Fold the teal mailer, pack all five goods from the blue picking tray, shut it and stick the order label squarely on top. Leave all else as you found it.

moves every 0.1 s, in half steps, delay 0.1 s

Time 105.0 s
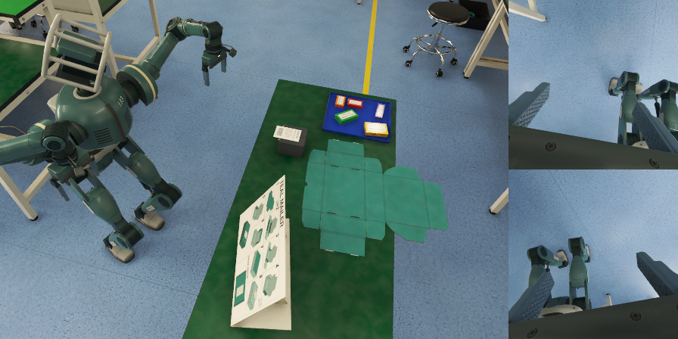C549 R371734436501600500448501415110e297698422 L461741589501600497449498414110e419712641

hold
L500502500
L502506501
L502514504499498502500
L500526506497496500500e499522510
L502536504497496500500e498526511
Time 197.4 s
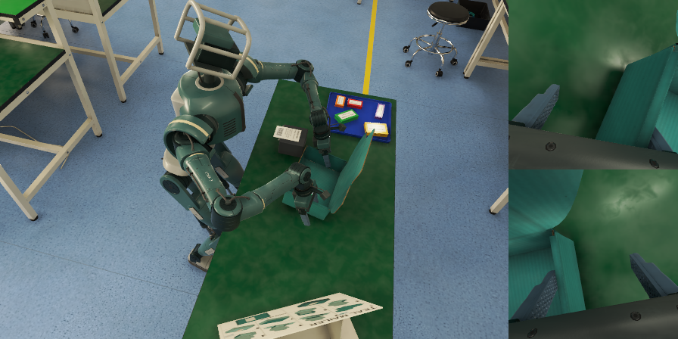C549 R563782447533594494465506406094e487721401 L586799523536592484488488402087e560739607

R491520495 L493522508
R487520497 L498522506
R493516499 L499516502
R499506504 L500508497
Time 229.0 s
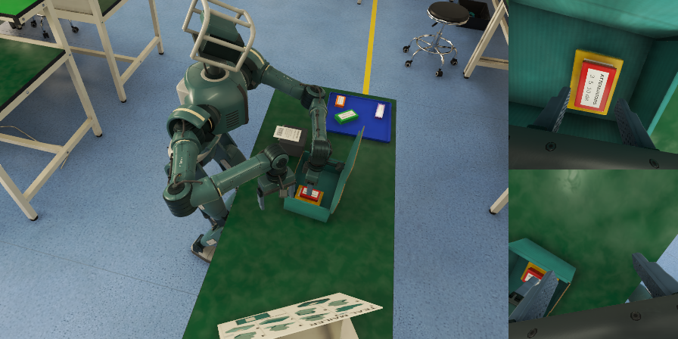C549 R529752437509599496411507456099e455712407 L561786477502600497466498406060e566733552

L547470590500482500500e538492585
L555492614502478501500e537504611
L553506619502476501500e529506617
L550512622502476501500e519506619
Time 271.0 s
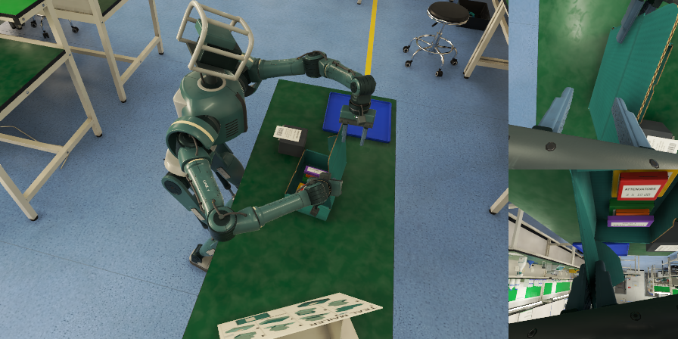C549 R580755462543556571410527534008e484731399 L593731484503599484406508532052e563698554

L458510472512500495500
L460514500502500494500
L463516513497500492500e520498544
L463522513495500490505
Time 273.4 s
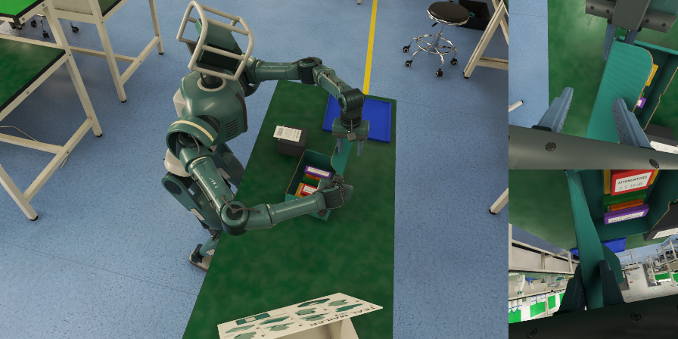C549 R586755460532558575407505536018e493731403 L590731474516598491407518533054e558696543

R481496470
R472492450
R472486434
R479492429500498500500
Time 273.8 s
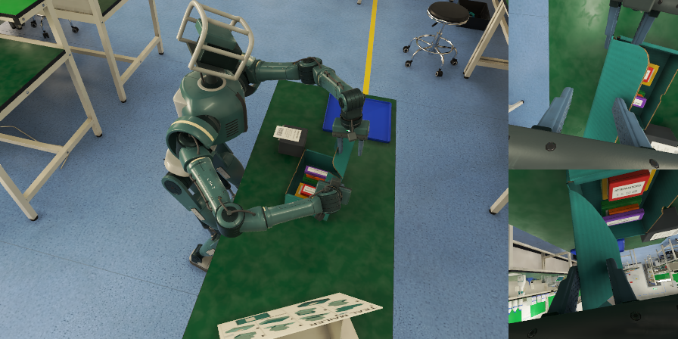C549 R582754454532558575407505536035e489730401 L590731474517598491407519532054e558696543

R492508435
R511536454502494501492 L500500500
R536570476500490503500
R552592492500490503493
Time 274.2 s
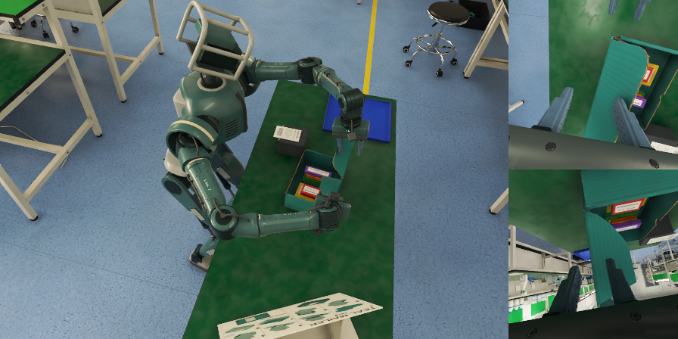C549 R581756440530558576406505534029e487732400 L590730474517598491407519532054e558696543

R552594495500490503500
R543588502500490503478
R532576525499492502500
R520564544499496502500
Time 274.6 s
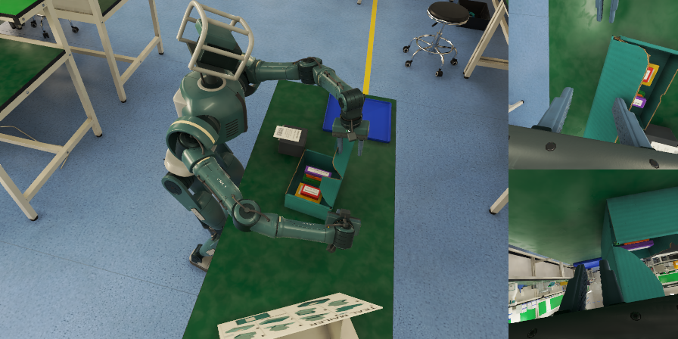C549 R591776439522557579403502526013e504739413 L590730474517598491407519532054e558696543

R507558556
R500552558e493522502
R500544558 Le497494503
R502530547
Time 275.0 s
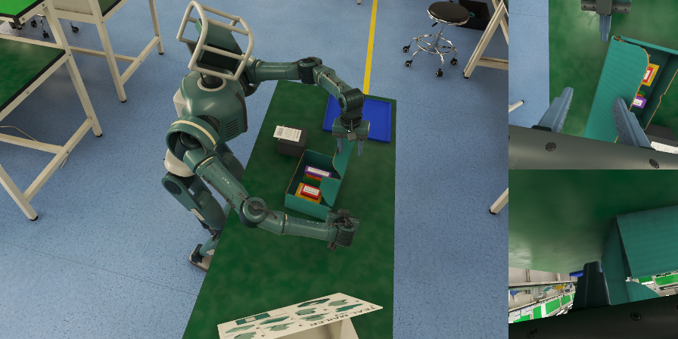C549 R593789451520558579403501524000e507744418 L590731474517598491407519532054e558696543

R500514524
hold
hold
hold
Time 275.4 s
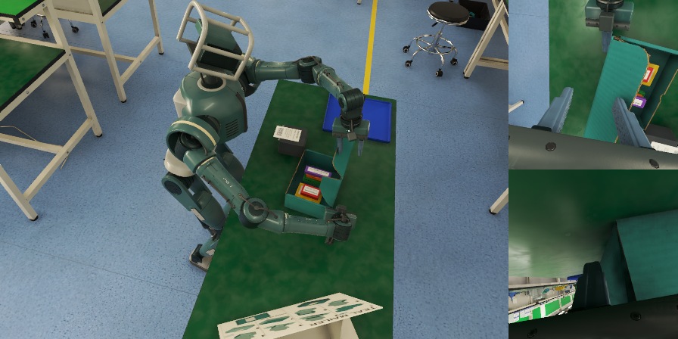C549 R593793457520558579403501524000e507746419 L590730474517598491407519532054e558695544

R495498503 L486512507500502500500
R489498506500502500500 L473524513498504499500
R485498508 L466524515498504499500
R485498508500502500500 L464518514500502497500
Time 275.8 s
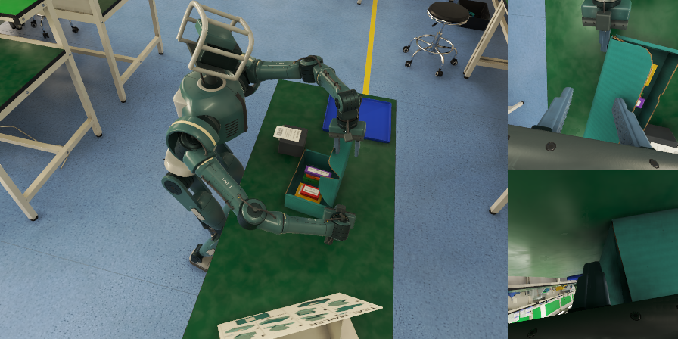C549 R592793457521558579403501525000e505747417 L587733476517598490408519534054e560696547

L463518513
L464520514498500499500
R499500502500500500500 L464522514498500499500
L464522514500500497500e506500521
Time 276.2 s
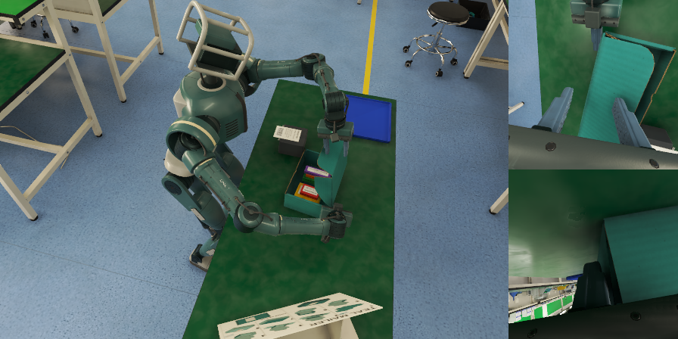C549 R590793458522558578403501526000e503747415 L579737479519598489409521534053e563698553

L464522514500500497500
L465524513500500497500
L468526512498500499500
L470524511500500497500
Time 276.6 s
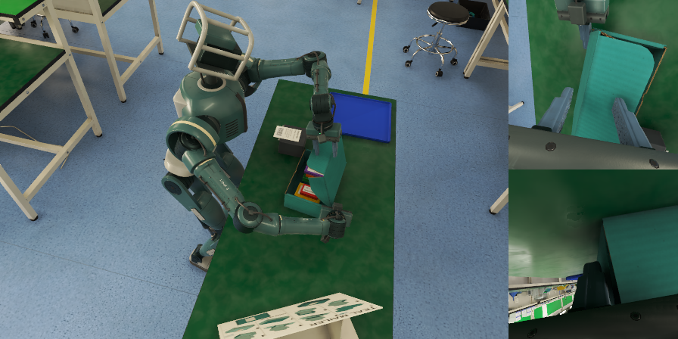C549 R590792459522558578403502526000e503747415 L572742482521597489409524534053e564698557

L471524512498500496500
L473526513
L474530512498500496500
L474534509498500493503
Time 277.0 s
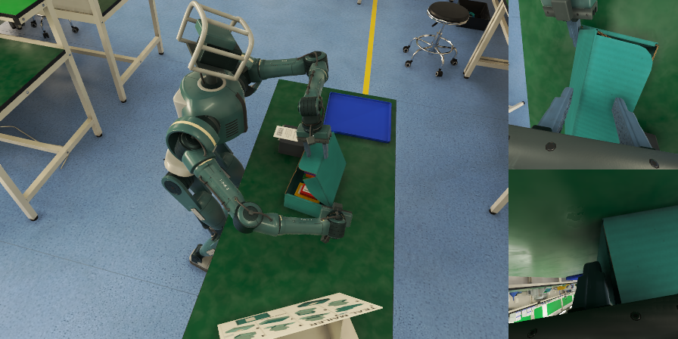C549 R590792459522558578403502526000e503747415 L565747484524596487410527534053e565700560

L479538509496500489503
L485540508495500488494
L489542506495500485500
L493542505495500485495e502502501
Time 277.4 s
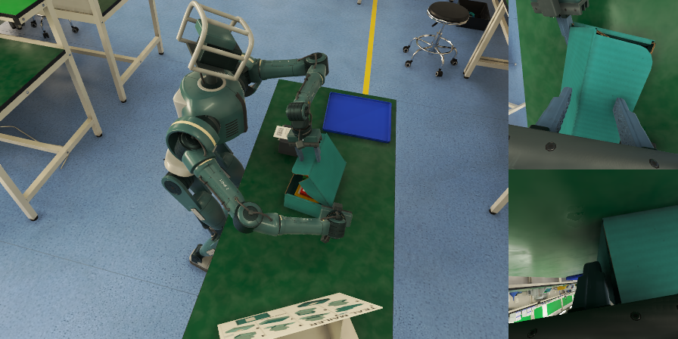C549 R590792459522558578403502526000e503747415 L560755486531594485412534533052e566702561

L500542503495500485500e501504498
L504540501495500485497
L506540500495500485500
L507536495495500485500
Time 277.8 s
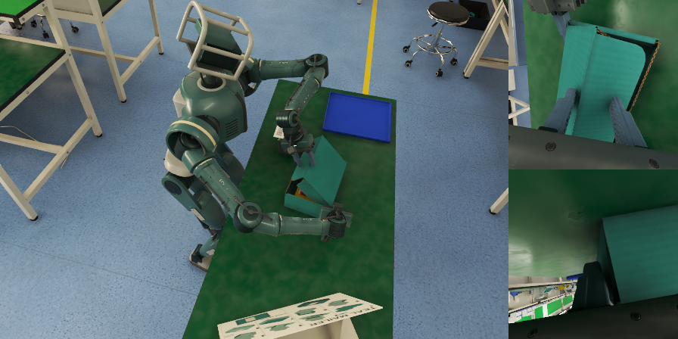C549 R590792458522558578403502526000e503747415 L559763487541589480417545531046e567704561

L505534497495500485500
L500532497495500485500
L497528497493500484500
L496524499493500484505
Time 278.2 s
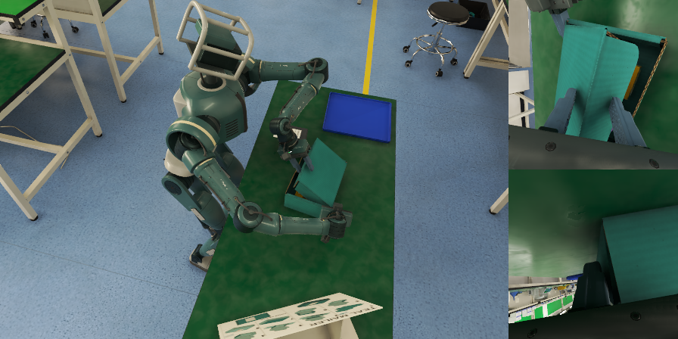C549 R590792458522558578403502526000e503747415 L559771487550583477422555529045e567707558

L494526500493498486500
L494530500495498488500
L494532500497500492500
L496528499500500500505
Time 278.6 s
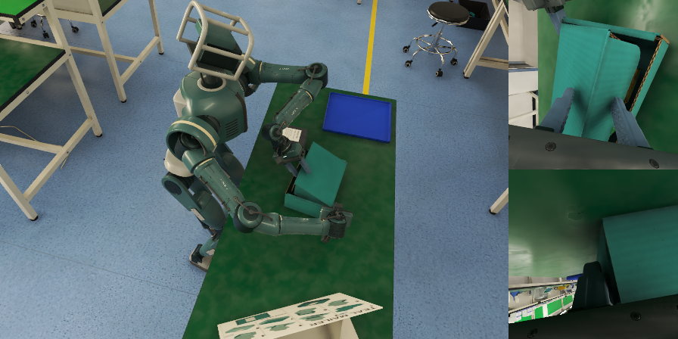C549 R590792458522558578403502526000e503747415 L558777487559577474428564526050e566710554

L496520502508500518500
L495510503516500537505
L493506505519500548500
L488506505519500551507
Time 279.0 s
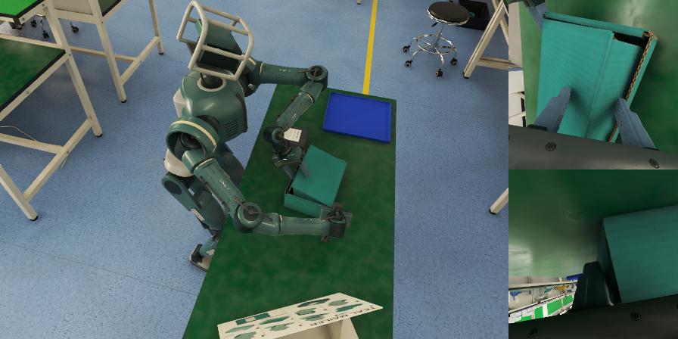C549 R590792458522558578403501526000e503747415 L556781488548585478420552530061e567713556

L479510509519500551500
L475518510521500549500e503522505
L475526508517500541500
L480530504511500530500
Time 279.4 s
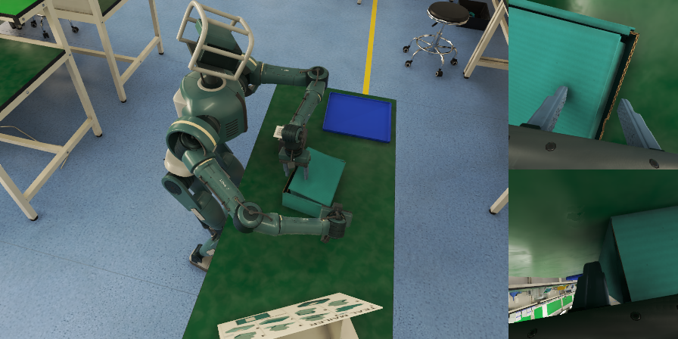C549 R590792459522558578403502526000e503747415 L551783490512599493407514535068e569717560

L489520504507500516500
L496506502502500504506
hold
hold
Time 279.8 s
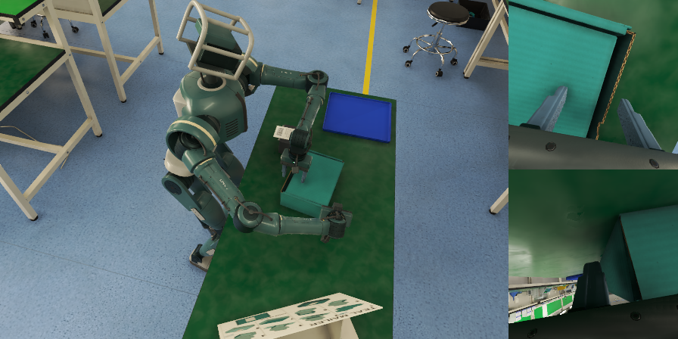C549 R590792459522558578403502526000e503746415 L548786491498600498406499535069e569721559

L503506500502500501497
hold
hold
hold
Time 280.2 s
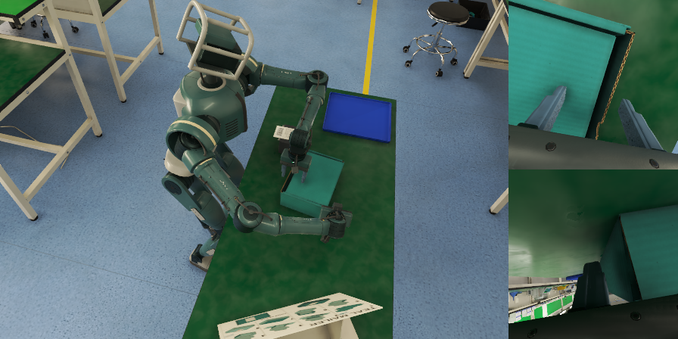C549 R590792459522558578403502526000e503746415 L548786491498600498406499535071e569721559

R500466500 L500476500
R500428503498502499500 L503442505500498500500
R494398513488506495500 L513416535497490497500
R487386528477512493540 L518412568494482495500e508448583
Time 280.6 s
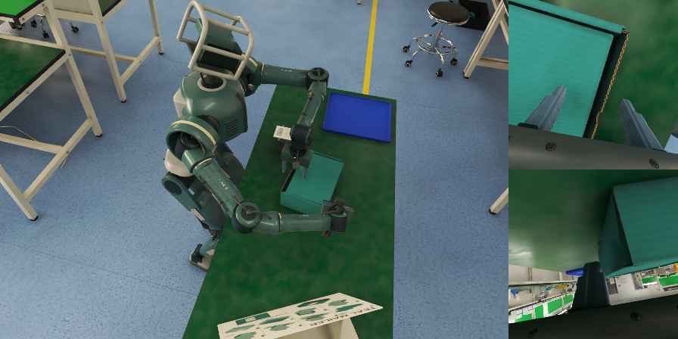C549 R590782459523559577404503527000e502743412 L548778492498600498406499534071e569718560

R482400545462520489500 L521420586492478491500
R479420558453528484500 L524430592492476491500
R473448569450530481500 L524438592494474492500
R468476578452528482500 L522442590494474492500
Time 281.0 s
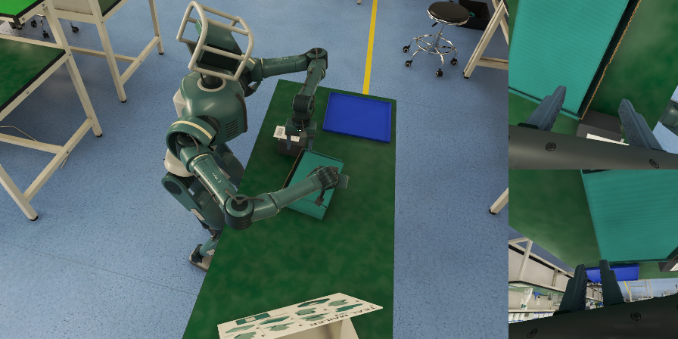C549 R586761470542575551411523539022e496724405 L552761511505600492402507517071e569708580

R467494585452528482500e554428551 L521442589492476491500
R465498596448530481500e583440587 L524440595494474489500
R460500605444532479500 L526436599494472489500
R459508600447534478500 L529436596492472491500e448488600
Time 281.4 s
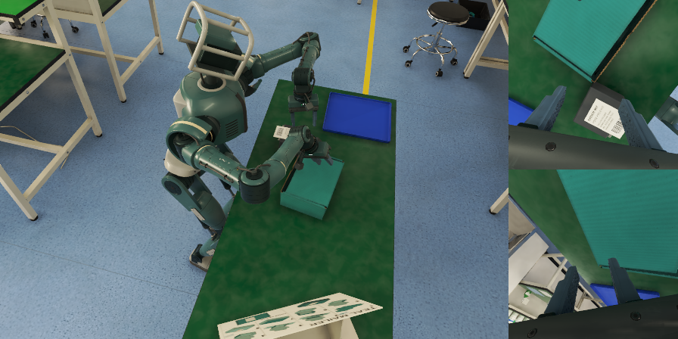C549 R577759490559580508425551542040e507707416 L557748531515598488401514497071e563704603

R457518590449532480500 L531438593492474491500
R460524577453528481500 L533434597492472491500
R467524566461524485500 L532430601491472489500
R479516543475514492500 L527434589494474489500
